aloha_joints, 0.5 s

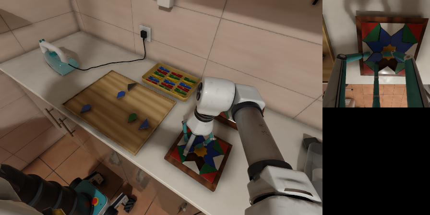R joints 72 76 -82 99 -96 81 -37, 452 -405 44, 0 0 -100, -49 -87 0, 44, tips 0 -27 199, 24 15 200, -25 15 200. Torso joints 441. Base. Camera 144 -430 598, 56 31 -76, 54 -84 5
[1.264, 1.327, -1.434, 1.726, -1.676, 1.418, -0.651, 0.25, 0.000, -0.027, 0.199, 0.024, 0.015, 0.200, -0.025, 0.015, 0.200, 0.441, 0.000, 0.000, 0.000]

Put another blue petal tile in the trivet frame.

[1.276, 1.328, -1.424, 1.741, -1.670, 1.440, -0.648, 0.27, 0.000, -0.030, 0.199, 0.026, 0.015, 0.199, -0.026, 0.015, 0.200, 0.441, 0.000, 0.000, 0.000]
